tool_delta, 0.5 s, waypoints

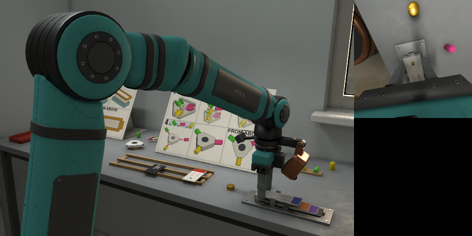R 240 418 851, 0 100 0, 51 0 86, 43. Camera 455, 0 24 97, 100 0 0

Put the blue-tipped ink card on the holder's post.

R499501506500500500493
